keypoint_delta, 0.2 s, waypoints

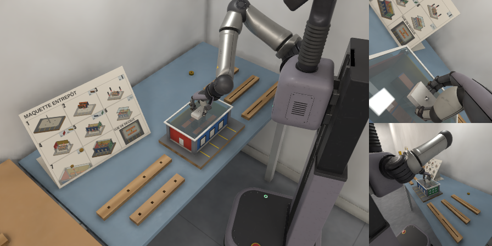R 48 951 1058, -1 100 0, -75 -1 66, 31, tips 12 15 104, 20 59 106, 5 59 105, -9 35 47. Base. Camera 1809, -1 69 72, 100 1 0

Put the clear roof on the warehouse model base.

R501503500488499509510499490t501515497i499491498m500494498r500500501 B500500500
